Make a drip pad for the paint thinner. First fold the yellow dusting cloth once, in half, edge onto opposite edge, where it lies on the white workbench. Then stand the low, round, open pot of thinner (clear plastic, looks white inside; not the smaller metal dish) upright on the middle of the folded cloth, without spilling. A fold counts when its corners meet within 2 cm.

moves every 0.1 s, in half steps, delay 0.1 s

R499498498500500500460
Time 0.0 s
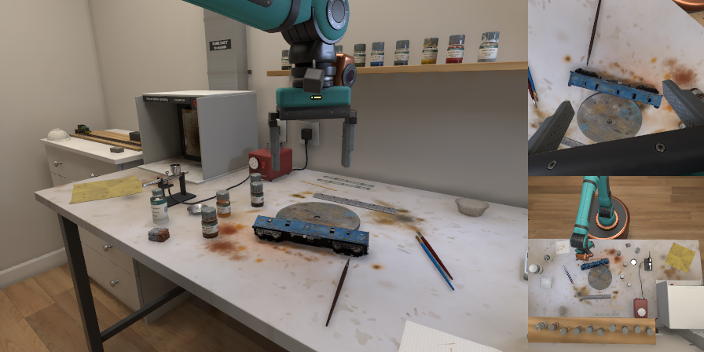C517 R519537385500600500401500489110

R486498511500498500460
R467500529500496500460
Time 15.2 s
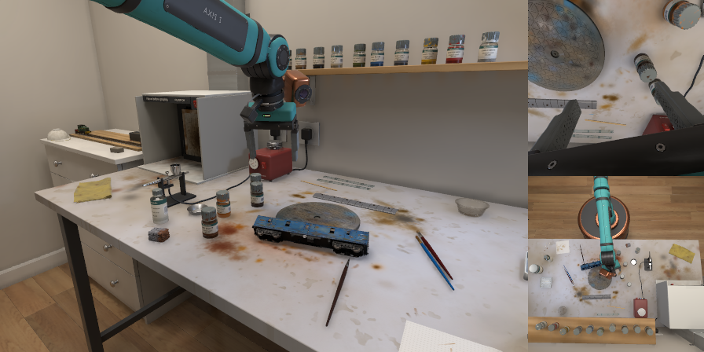C517 R508547440508596526405500530092

R628496468506520495500
R628496468506520495500
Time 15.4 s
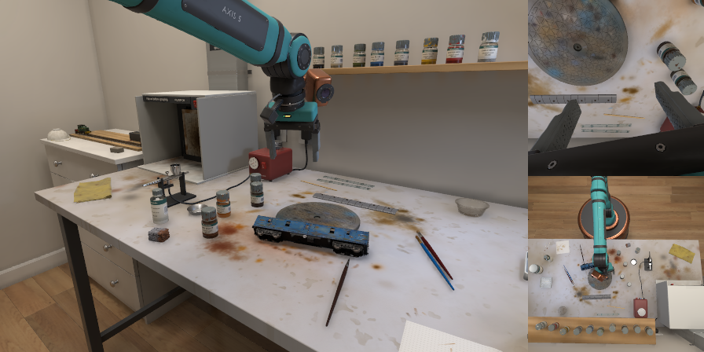C517 R519547437511596527407500536092

R629496467506520495500
R629496467505522493500
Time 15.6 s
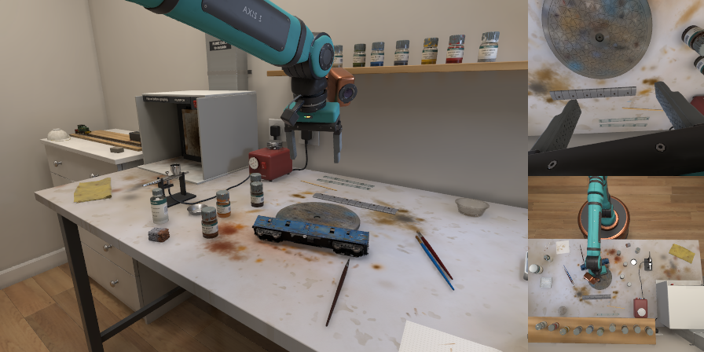C517 R531546434513595529409500542092

R629496467505522493500
R629496467506520495500
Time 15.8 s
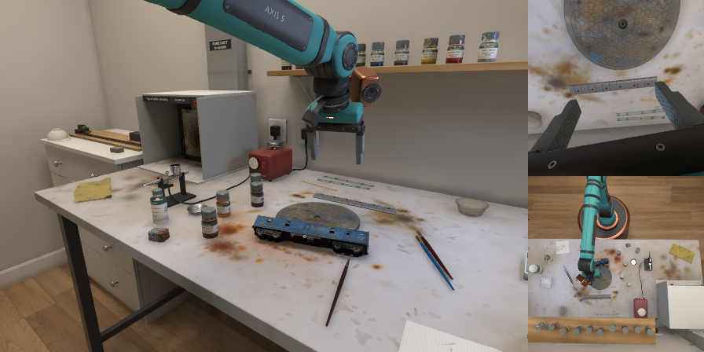C517 R543546431516594529412500548092

R629496467506520495500
R629498467506522495500
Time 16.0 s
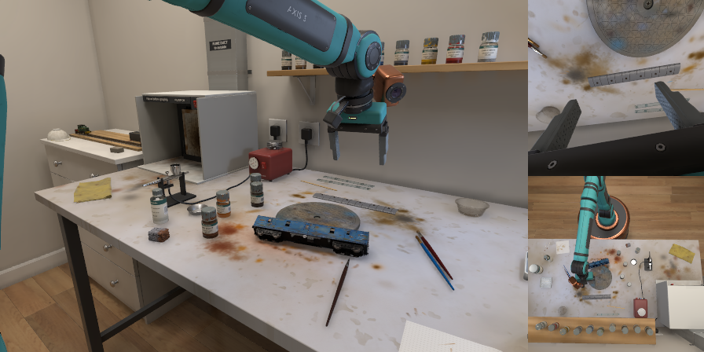C517 R555546428520593530416500554092

R628502468506522495500
R627512474506522495500
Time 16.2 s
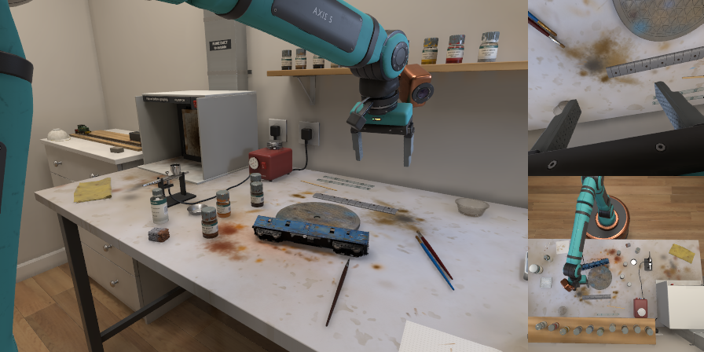C517 R567546425523593530419500559092

R626522479506520495500
R621538489505514496500
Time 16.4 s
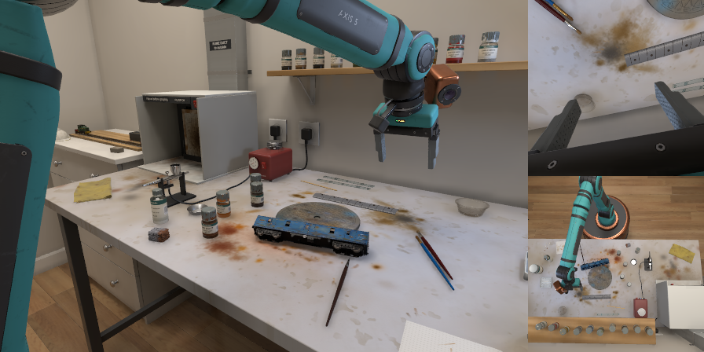C517 R579547422526592531424500565092

R616552495
R608566504
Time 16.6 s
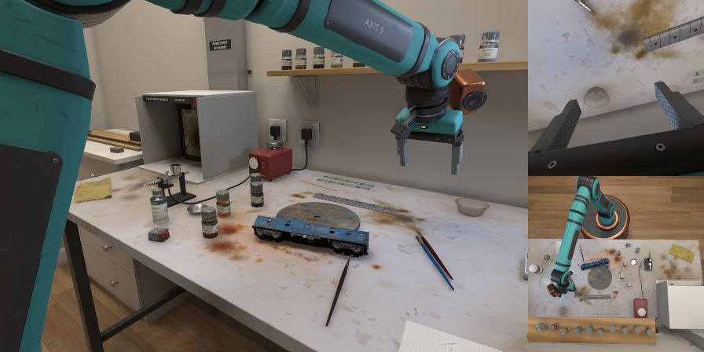C517 R591550421528591531427499569092

R599574509
R583572511
